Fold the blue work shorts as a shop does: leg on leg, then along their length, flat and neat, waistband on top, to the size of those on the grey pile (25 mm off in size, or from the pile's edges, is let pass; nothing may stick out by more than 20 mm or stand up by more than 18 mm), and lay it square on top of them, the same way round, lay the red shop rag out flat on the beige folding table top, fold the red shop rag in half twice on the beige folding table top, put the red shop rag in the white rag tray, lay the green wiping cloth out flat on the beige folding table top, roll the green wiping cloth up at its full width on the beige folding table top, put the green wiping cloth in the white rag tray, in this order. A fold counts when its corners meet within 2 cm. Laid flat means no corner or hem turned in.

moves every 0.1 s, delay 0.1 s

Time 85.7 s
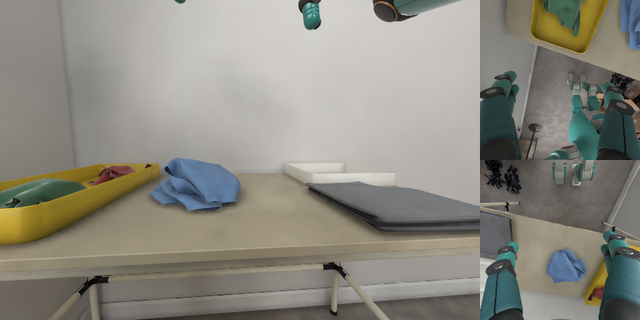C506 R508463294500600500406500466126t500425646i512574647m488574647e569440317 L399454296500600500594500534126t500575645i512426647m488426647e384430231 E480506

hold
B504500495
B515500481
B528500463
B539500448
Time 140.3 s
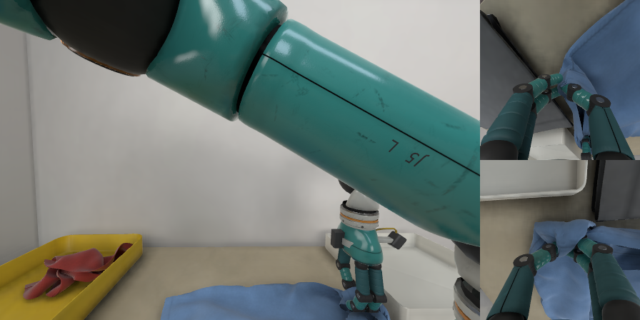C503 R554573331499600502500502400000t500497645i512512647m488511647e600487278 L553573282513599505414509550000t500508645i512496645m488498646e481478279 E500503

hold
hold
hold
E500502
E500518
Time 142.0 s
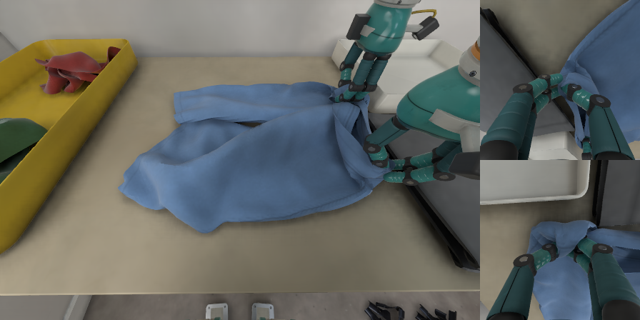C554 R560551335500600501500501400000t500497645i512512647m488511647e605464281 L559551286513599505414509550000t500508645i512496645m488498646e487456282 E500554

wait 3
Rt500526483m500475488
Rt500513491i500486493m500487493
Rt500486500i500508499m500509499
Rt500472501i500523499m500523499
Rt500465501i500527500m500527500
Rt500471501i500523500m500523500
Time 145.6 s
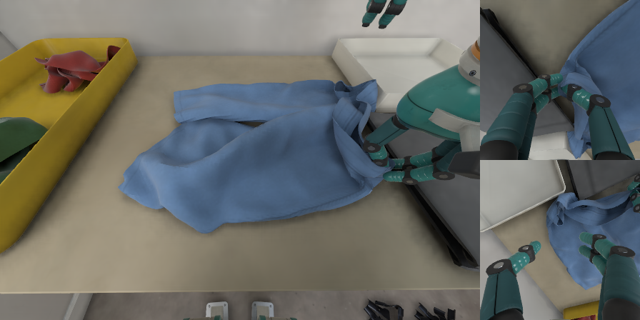C554 R558517339500600500466500406057t500462646i512537647m488537647e603447281 L559551286513599505414509550000t500508645i512496645m488498646e487456282 E500554

R501518501t500511500i500488500m500489500
R502522501500499500500t500508498i500494499m500494499
R502525501500499500500t500503500i500497500m500497500
R501527502500499500500t500509498i500494499m500493499
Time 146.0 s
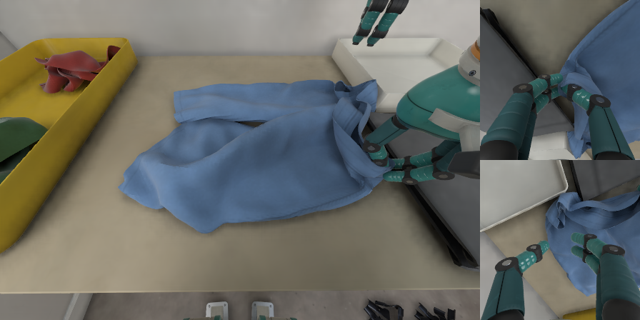C554 R558526340500600500467500406032t500475645i512524646m488525646e603451282 L559551286513599505414509550000t500508645i512496645m488498646e487456282 E500554

R501527501501498500500t500516495i500488497m500487497e497511502
R501527500t500503499i500497499m500497499
R502527500500499500500t500494502i500503501m500504501
R502528500m500507502 L500501500
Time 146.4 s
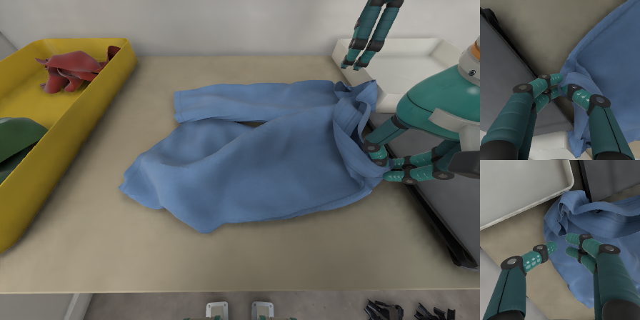C554 R559538340500600500469500405015t500485643i512517645m488517645e602456283 L559551286513599505414509550000t500508645i512496645m488498646e487456281 E500554

R501526501
R501523500
R500518500
R501513500
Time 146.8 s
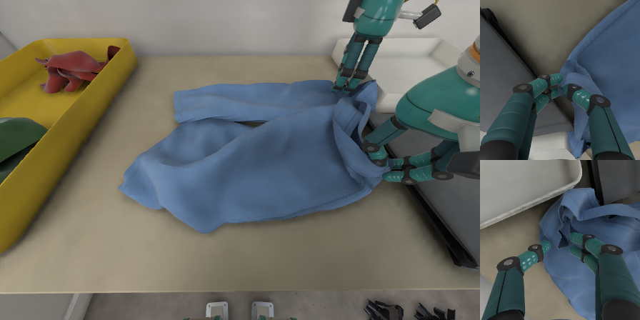C554 R559549340500600500469500405029t500476646i512522647m488523647e600463283 L559551286513599505414509550000t500508645i512496645m488498646e487456281 E500554

R500507500
R500502500
R500500500
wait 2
R502501499
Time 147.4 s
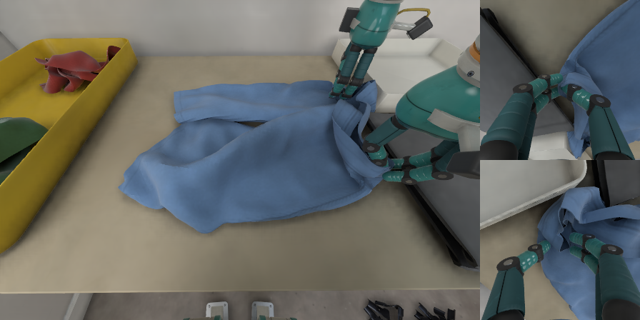C554 R559551340500600500469500405029t500476646i512523647m488523647e600466284 L559551286513599505414509550000t500508645i512496645m488498646e487456281 E500554

R504502498
R504502498
hold
hold
